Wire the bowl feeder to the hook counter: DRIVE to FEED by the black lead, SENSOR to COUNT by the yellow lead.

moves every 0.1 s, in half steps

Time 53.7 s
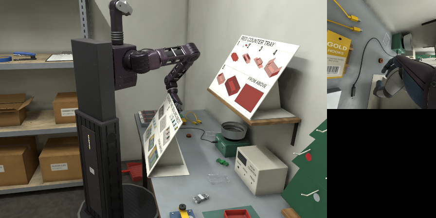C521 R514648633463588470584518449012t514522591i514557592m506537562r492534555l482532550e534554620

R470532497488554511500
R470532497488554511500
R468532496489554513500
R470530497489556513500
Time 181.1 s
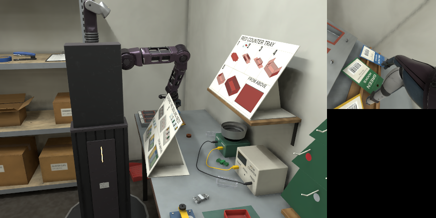C521 R516660671510599498522500598081t513490603i519589604m505588606r492533555l482533550e521557622

hold
R497502501499492497500t500506502i500499501m500499500
R499508502499482496500t500510503i500498501m500496500r500501499l501500499
R499514502499470491500t500504501i501499500m500499500r500501500l501500501
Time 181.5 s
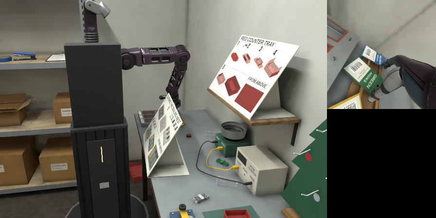C521 R516662672512599498514500599078t513496605i519586605m505587606r492534555l482533549e521557622

R500518500499464491500t500506501i500498501m500498500r500500499l501500500
R497520501499468491500t500497499i500499500m500498500r500500501l500500501
R497520501500476494500t500502501i500498501r499500500
R497522503t500504501i500497501m500497500r500500498l500500498
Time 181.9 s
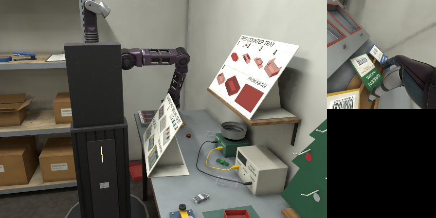C521 R516666672518598501493500600075t513497605i520584606m505585606r492534555l482533550e521561622

R497522501500496500500
R497518501m500498500
R498512499t500493498i500502499m500501500r500500502l500500502
Ri500504498r500500502l500500502
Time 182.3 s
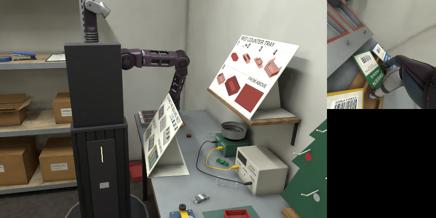C521 R516669672517598501492500600072t513498605i520582606m505584606r492534554l482533549e520565623

hold
R497500501
hold
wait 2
R498500499t500503500i501500499m500498500
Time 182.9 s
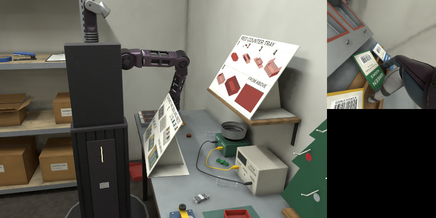C521 R516670672517598501492500600077t513494604i519583606m505584606r492534555l482533550e520565623

R498502499i501500499
R499504497i500501499
R499504497i500502498
Ri500503498
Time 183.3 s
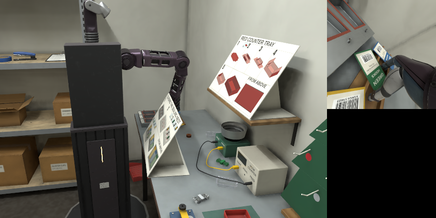C521 R516670671517598501492500600072t513497604i519579607m505583606r492534555l482533550e520565623

Rt500501501i500506499
Rt500499500i501504498
hold
Rt500504500i500499499m500496500
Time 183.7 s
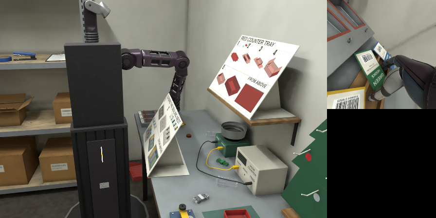C521 R516670671517598501492500600074t513496605i520582606m505583606r492534555l482533550e520566623

Rt500505500i500496500
Rt500505500i500495500m500496500
Rt500504500i500495500m500495500
Rt500504500i500496500m500495500
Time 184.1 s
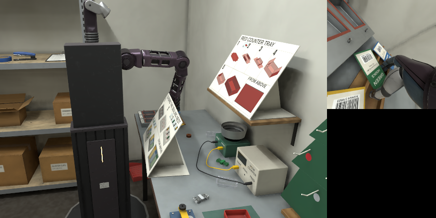C521 R516670671517598501492500600062t513502605i520577605m505577606r492534555l482533550e520566623

Rt500505500i500495500m500495500
Ri500495500m500495500
Rt500504500i500495500m500495500
Rt500499500i500501500m500495500
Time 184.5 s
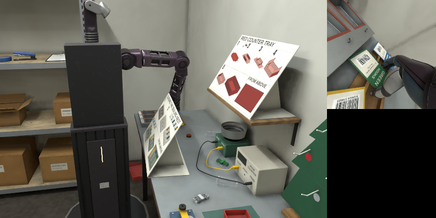C521 R516670671517598501492500600053t513506605i520572605m505570606r492534555l482533550e520566623

Rm500495500
Rm500495500
Rm500495500
Rm500495500
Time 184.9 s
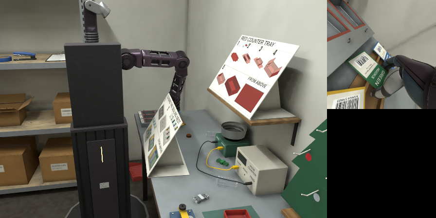C521 R516670671517598501492500600053t513504605i520575605m505564606r492534555l482533550e520566623

Rm500494500
Rm500494500
Rm500494500
Rm500494500
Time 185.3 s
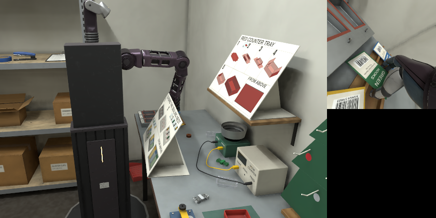C521 R516670671517598501492500600051t513504604i520575605m505559606r492534555l482533550e520566623

Rt500506500i500498500m500499499
R497498501500498500500t500510500i500495500m500498498r500500498l500500498
R499498504500496500500m500498499
R502496507502492501500t500504500i500496500m500496501r500500501l500500501
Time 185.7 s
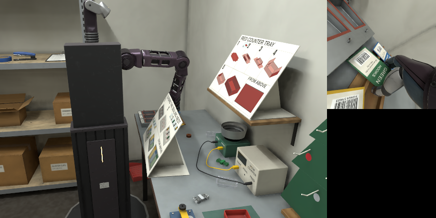C521 R516670672517598502491500600039t513511605i520571605m505555604r492534553l482533548e520565623

R504496508502488501500t500499500i500495500
R505494508502484501500t500503500i500499500m500501500l500500501
R505494508500484500500t500509499i500496500m500498498r500500498l500500498
R505496508501484498500t500510499l501500498
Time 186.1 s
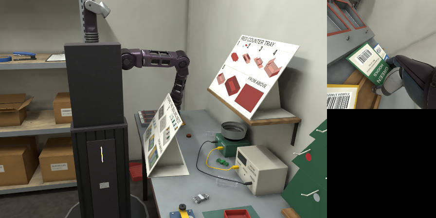C521 R518669673517599504480499598033t513514604i520567605m505553604r492534554l482533549e520565623

R504498508501486498500i499496500m500497499l501500498
R502500505500490500500t501507499i499496500m500497500r500500498l501500498
R501500503500494500500r500500498
Rr500500498l500500498
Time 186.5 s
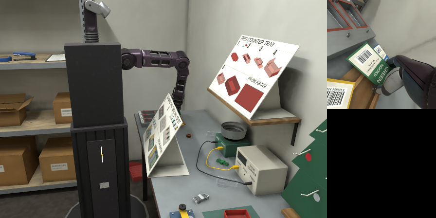C521 R519670674517598506473499596031t513515604i519566605m505552604r492534552l483533547e520566623

R498498499t500508499r500500498l500500498
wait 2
Ri500498500r499501498l500501499
hold
Rt500506500m500499500r500500499
